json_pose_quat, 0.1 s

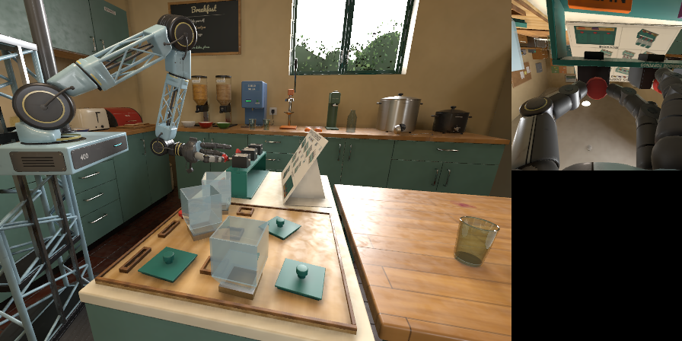R 568 231 157, 97 -20 -16, 21 98 1, 28, tips 0 -26 175, 30 95 176, 0 25 177, -30 95 176. Base. Camera 651 -780 394, 7 96 -28, 100 -7 1
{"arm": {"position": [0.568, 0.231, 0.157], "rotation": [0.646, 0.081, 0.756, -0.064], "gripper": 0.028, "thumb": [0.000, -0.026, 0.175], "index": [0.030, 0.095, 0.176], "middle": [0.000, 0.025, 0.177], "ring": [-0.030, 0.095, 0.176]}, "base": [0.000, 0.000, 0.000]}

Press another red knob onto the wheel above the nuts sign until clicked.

{"arm": {"position": [0.569, 0.231, 0.157], "rotation": [0.646, 0.082, 0.756, -0.064], "gripper": 0.013, "thumb": [0.000, -0.001, 0.166], "middle": [0.000, -0.013, 0.160]}}
